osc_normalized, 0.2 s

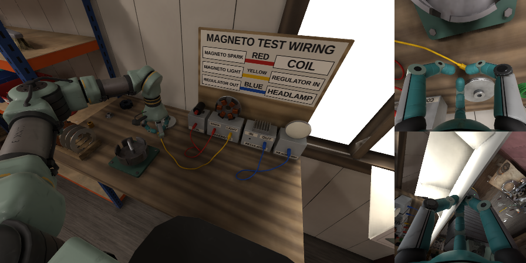R 389 -524 322, 0 0 -100, -100 2 0, 0, tips 0 -11 146, 4 2 146, -5 2 145. L 522 382 30, 0 0 -100, -29 96 0, 22, tips 0 19 133, 16 -10 132, -17 -10 132. Base. Head 23 42. Camera 103 31 507, 69 29 -67, 38 -92 0

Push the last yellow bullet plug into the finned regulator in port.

[0.000, 0.000, 0.000, 0.000, 0.000, 0.000, 0.52, 0.000, 0.000, 0.000, 0.000, 0.000, 0.000, 0.000, 0.000, 0.000, 0.000, -0.001, -0.089, 0.000, 0.000, 0.000, 0.68, 0.000, 0.000, 0.000, 0.000, 0.000, 0.000, 0.000, 0.000, 0.000, 0.000, 0.000, 0.000, 0.000, 0.000]
